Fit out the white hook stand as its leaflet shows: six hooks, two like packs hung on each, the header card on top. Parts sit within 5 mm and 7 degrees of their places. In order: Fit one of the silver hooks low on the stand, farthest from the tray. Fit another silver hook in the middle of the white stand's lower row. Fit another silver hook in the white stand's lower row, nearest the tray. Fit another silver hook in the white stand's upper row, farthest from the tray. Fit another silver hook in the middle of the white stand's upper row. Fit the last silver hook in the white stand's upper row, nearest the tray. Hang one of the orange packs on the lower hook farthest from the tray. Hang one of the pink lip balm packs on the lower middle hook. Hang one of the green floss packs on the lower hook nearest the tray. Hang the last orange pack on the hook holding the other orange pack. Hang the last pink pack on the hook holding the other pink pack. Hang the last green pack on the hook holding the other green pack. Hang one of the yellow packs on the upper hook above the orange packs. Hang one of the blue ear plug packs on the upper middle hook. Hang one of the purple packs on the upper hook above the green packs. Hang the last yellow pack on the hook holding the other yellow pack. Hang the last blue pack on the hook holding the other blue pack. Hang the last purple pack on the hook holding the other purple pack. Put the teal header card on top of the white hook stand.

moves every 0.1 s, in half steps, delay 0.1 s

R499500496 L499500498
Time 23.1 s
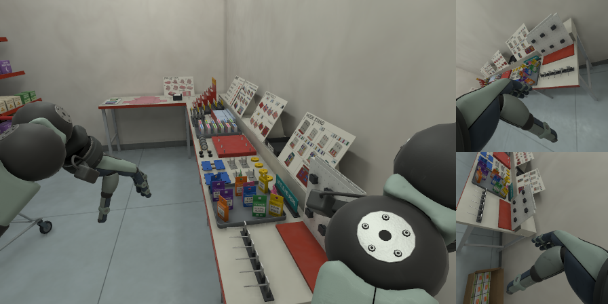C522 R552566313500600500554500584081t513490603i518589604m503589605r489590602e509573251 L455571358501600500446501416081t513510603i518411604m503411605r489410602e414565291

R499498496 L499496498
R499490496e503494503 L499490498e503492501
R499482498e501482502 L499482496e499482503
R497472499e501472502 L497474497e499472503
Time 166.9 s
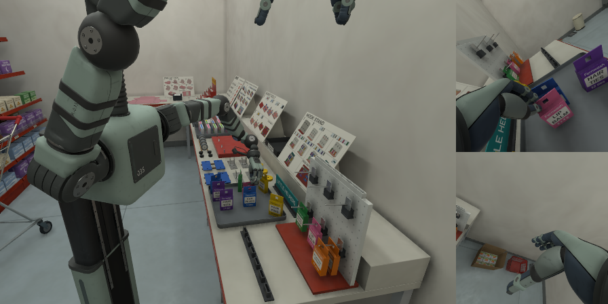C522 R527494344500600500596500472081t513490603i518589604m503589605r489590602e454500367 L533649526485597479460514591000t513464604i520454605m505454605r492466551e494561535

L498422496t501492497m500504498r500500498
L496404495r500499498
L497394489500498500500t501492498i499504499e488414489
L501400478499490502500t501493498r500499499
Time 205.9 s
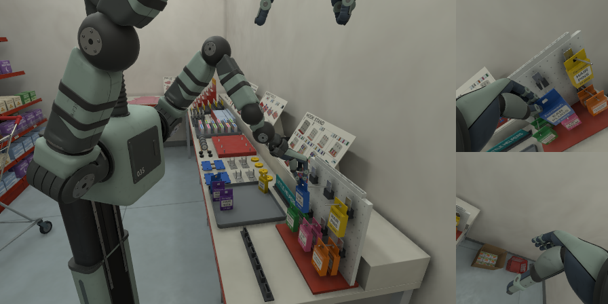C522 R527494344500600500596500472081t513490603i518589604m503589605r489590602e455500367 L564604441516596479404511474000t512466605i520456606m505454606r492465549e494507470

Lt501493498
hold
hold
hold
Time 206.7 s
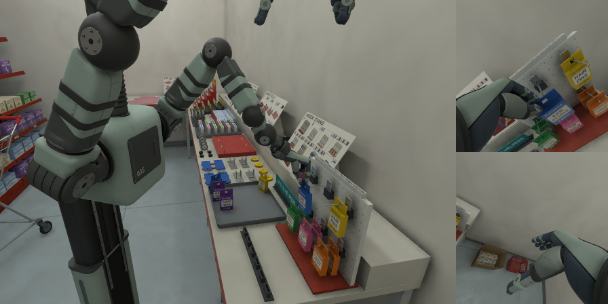C522 R527493344500600500596500472081t513490603i518589604m503589605r489590602e455500367 L566605441520597485405515474000t513466605i520456606m505454606r492465549e495509465

L551506511
L554506515501500498500
L541508512
L524508507
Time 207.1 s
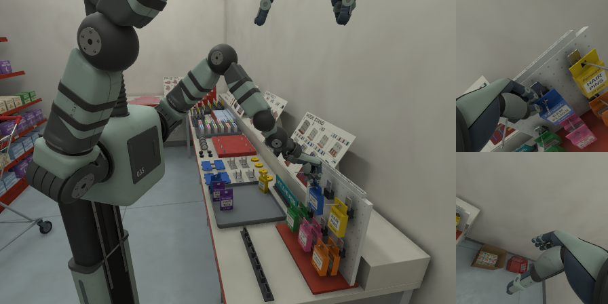C522 R527494344500600500596500472081t513490603i518589604m503589605r489590602e455500367 L578607443521597487405517473000t513466605i520456606m505454606r492465549e501514465

L509502501
hold
hold
hold
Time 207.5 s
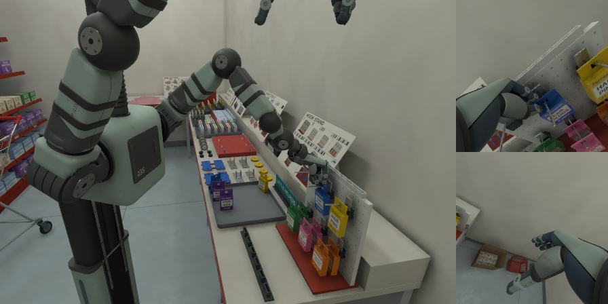C522 R527493344500600500596500472081t513490603i518589604m503589605r489590602e454500367 L580607444521597487405517473000t513466605i520456606m505454606r492465549e502515465

Lt501501500i500499500m500499500
hold
Lt502501500i500499500m501499500
Lt502501500i500499500m501499500
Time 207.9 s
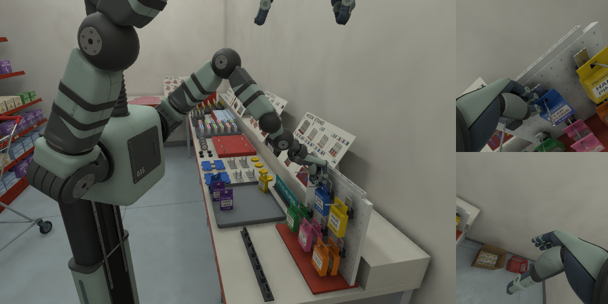C522 R527494344500600500596500472081t513490603i518589604m503589605r489590602e455500367 L580607444521597487405517473001t513467605i520454606m506453606r492465549e502515465

Li500499500m500499500
Lt500501500i500499500m500498500
Lt499501500i500499500
Li500499500m500498500
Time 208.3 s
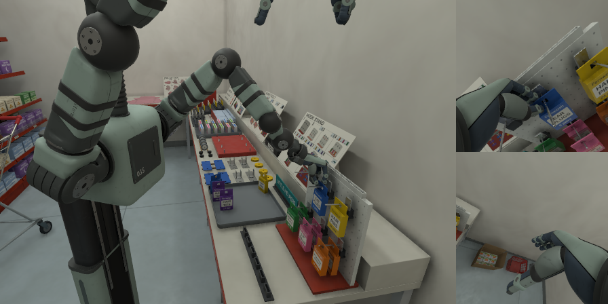C522 R527494344500600500596500472081t513490603i518589604m503589605r489590602e455500367 L580607444522597487405517473003t514468605i520453606m506452606r492465549e502515465

Lt499501499i500499500
Li500499500m500498500
Lt499501499i500499500
Lt499502500i500499500
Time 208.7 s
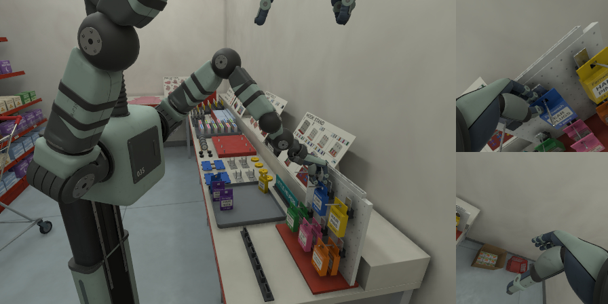C522 R527494344500600500596500472081t513490603i518589604m503589605r489590602e455500367 L580607444522597487405517473006t514469604i520452606m506450606r492465549e502515465

Li499498499m499501499r500502506
L497490501t500503500i499496499m499499499
L497480501t500503500r500500505
L497468501i500497501
